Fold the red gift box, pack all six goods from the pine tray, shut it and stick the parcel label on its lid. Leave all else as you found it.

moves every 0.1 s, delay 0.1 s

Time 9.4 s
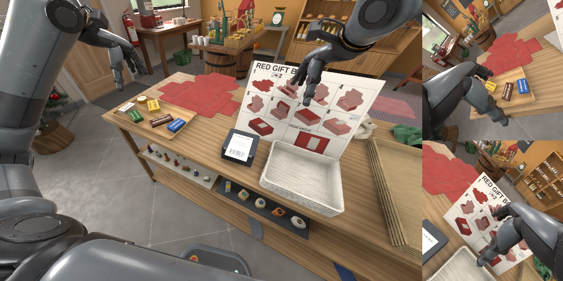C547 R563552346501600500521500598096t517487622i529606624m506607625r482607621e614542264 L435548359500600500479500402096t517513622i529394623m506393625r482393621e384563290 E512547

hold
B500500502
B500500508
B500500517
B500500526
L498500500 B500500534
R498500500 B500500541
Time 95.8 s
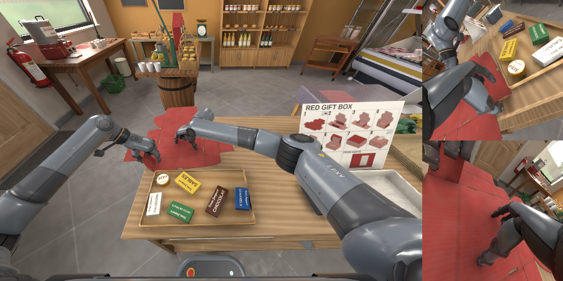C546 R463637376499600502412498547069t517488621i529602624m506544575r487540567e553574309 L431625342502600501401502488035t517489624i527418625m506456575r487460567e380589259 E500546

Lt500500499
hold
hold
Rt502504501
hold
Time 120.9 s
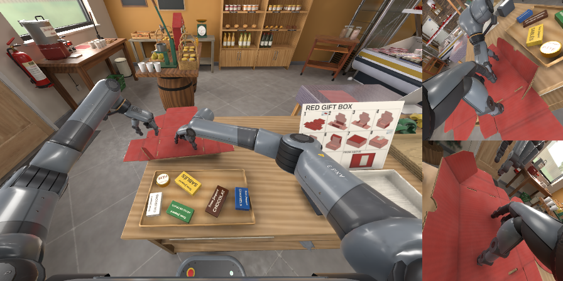C546 R463637376499600502412498547067t517488621i529601625m506544575r487540567e553574309 L423614374500600500401500488036t517490624i527419625m506456575r487460567e394580288 E500546

hold
hold
hold
hold
hold
hold
Rt500503500
hold
Rt500504501
Rt500504501
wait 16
Li500499500
Lt500504501i501494501m500499509r500501503
Lt500512501i501486501m500494527r501503519
Rt501504501 Lt500519499i502483500m500468545r499481545
Lt500518497i501485498m500446539r496448550
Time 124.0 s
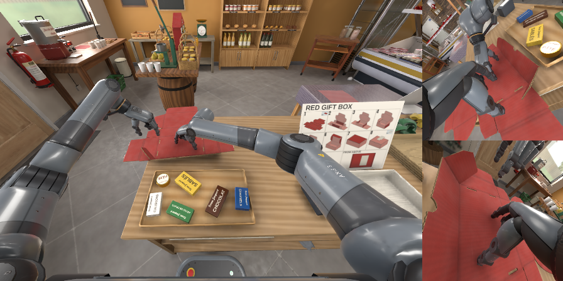C546 R463637376499600502412498547067t517488621i528600625m506544575r487540567e553574309 L423614374500600500401500488058t517501624i528405626m506449604r487461589e394580288 E500546

Li501489497m500450521r495434532
Lm500470504
Lm500484500r498481499
Lt500501500r499492499
Lm500495500
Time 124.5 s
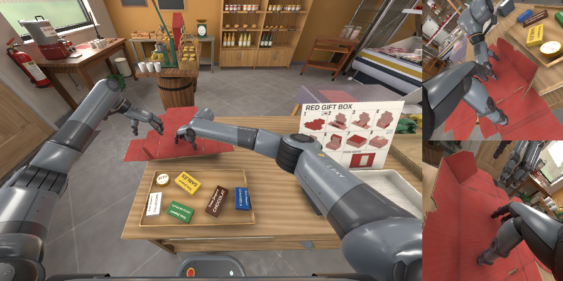C546 R463637376499600502412498547067t517489622i528600625m506544575r487540567e553574309 L423614374500600500401500488096t517512622i529394623m506396625r482397622e394580288 E500546

hold
Le493491499
Le488482498
Le489479498
Le491479499
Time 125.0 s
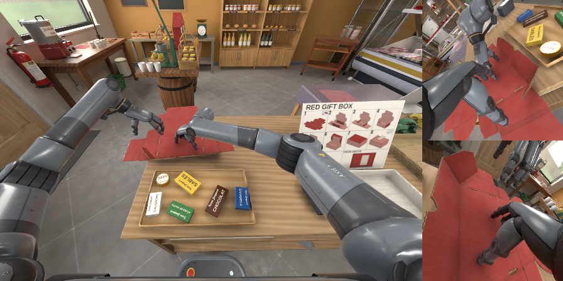C546 R463636376499600502412498547067t517489622i528600625m506544575r487540567e553574309 L423613374500600500401500488096t517513622i529394623m506393625r482393621e391575287 E500546

Rt500503500 Le492479499
Le494483499
hold
Rt501504501
hold
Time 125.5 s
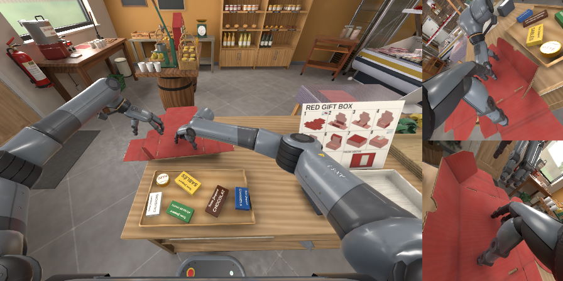C546 R463637376499600502412498547067t517488621i528600625m506544575r487540567e553574309 L423613374500600500401500488096t517513622i529394623m506393625r482393621e388566287 E500546

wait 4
R502509500t500504501 L497501499500496499500t500493502i499505502m500501500r500502500
R502505500 L495500496501492498500t500486502i499512502m500507500r501508500
R502500501500499498500 L492499493502488497500t500483501i498516501m500512499r501512500
R502495502 L491498490502485497500t500487500m500511500r501511500
R502495502501497498500t500498500 L491497489502484496500t500495500i499509499m500512500r501511500
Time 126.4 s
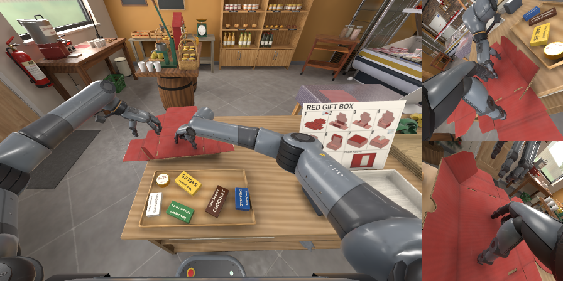C546 R463636376499600502411499547062t517491622i528597626m506544575r487540567e554573308 L421613371503600502403503477081t517500624i528406625m506400625r483400621e384566280 E500546

R502497503503495498500t500496500i500501500 L492496490502485496500t500496500i500504500m500511500r501510500e483490473
R501498503504495498500t500496500i501512498 L492497490502485496500i500504500m500505500r500504500
R501499503503496498500i502514497 L491498489502484496500t500498500i500501500m500499500r500504500
R501500503503496498500t500499500 L491498489502484496500t500494500i500504500m500499500
R501500502503495498500 L491498488502485496500t500499500i500501500m500503500r500501500
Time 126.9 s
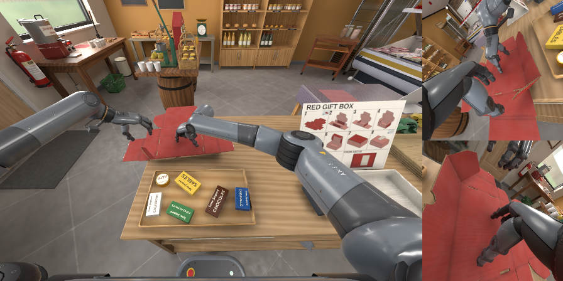C546 R464634377503600506408500540068t517488622i529601625m506544575r487540567e553572309 L416611366508599508415511449063t517492624i527415625m506412625r484412621e374561265 E500546

R502499503503495498500i500503499 L492497489502485496500t500496500i500503500m500503500r500501500
R502499504503496498500 L492498489502485496500t500502500i500499500m500503500
R501499504503496499500 L492498489502484497500m500501500
R501499503503495499500 L493499489503484497500i500498500
R501499503504495498500 L496502488504484498500
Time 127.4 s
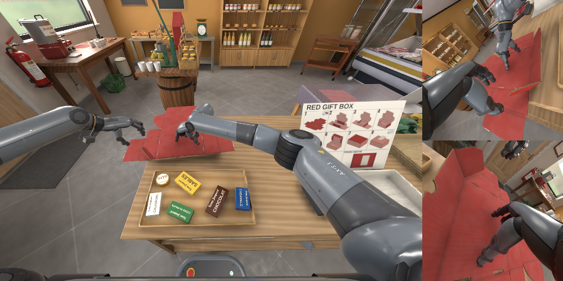C546 R465634379505599512405501532071t517487622i529605624m506544575r487540567e552571309 L411610360512598515435519427059t517490624i527416625m506415625r484415621e370550251 E500546

R501500503504496498500 L498505487504485499500
R501500502502497500500 L499504490503488499500
R501501501502497500500 L501503492502492499500
R500501502502498500500 L500502494502493499500
R500501501502498500500 L501502494502493499500
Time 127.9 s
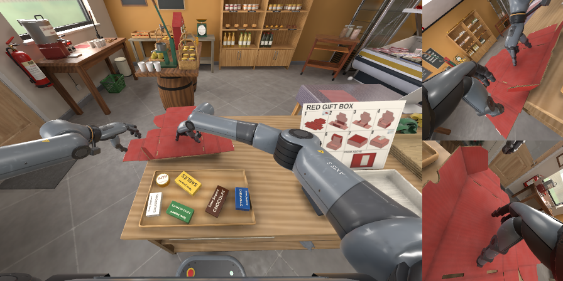C546 R465634381506598518403501525071t517487622i529605624m506544575r487540567e551571309 L410611354509597523455525414060t517491624i527415625m506415625r484415621e370537244 E500546

R501501501502498500500 L503503492502493499500
R501501501502497500500 L503504491502492499500
R501501502502497501500 L502505490503491499500
R501501502502497501500 L500505490504489499500e495520483
R501501502503497500500 L499505488504486499500e495526479
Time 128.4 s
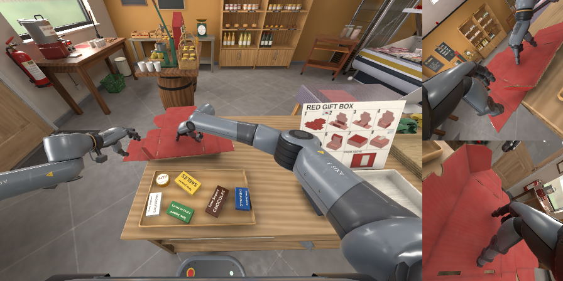C546 R465634382505597522402500520071t517487622i529605624m506544575r487540567e552572309 L411613350507596528468529410060t517491624i527415625m506415625r484415621e370540238 E500546

R501501502504496500500 L500505487504485498500e496532476
R501502502504495501500 L500506486504484498500e498534478
R502501502504495501500 L501506487504484499500e501535481
R502501502503496500500 L502506487504485500500e503533484
R502502502503496500500 L501509492503487499500e503530491
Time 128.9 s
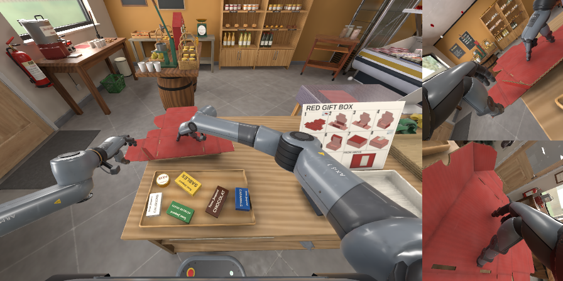C546 R466636383502596529401498512071t517487622i529605624m506544575r487540567e553573308 L411617343500593537496537407060t517491624i527415625m506415625r484415621e368558227 E500546

R501501503503496501500 L499515502502491499500e503526502
R501501503503496501500 L499518511501495500500e503523510
R500502502503497500500 L499517513e503519512
R500502501 L500513510e502514508
L500506504e501506504
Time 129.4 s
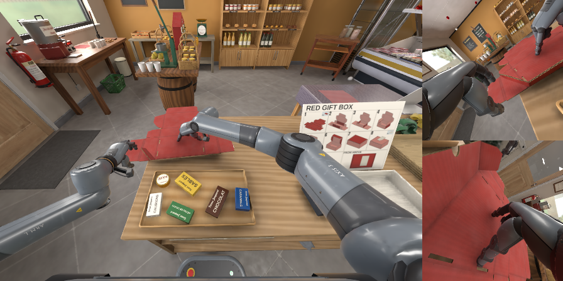C546 R466636385499594535400497505071t517487622i529606624m506544575r487540567e553573308 L410624345495592540511540409060t517491624i527415625m506415625r484415621e370571228 E500546

Le500501501
L500500500
Ri500499500
R500502500
R500506501
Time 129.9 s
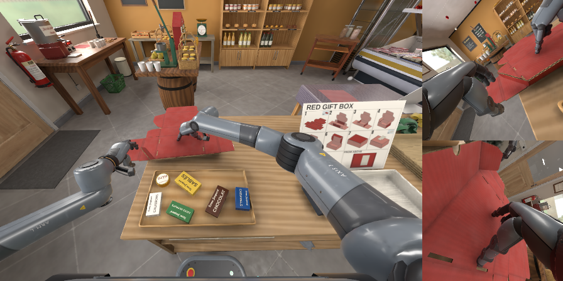C546 R466636385499594535400497504071t517487622i529605624m506544575r487540567e554573308 L410625346495592540510540409060t517491624i527415625m506415625r484415621e370572229 E500546

R501508502
R502509502
Ri500502499
R501510503
R501511503i500503499
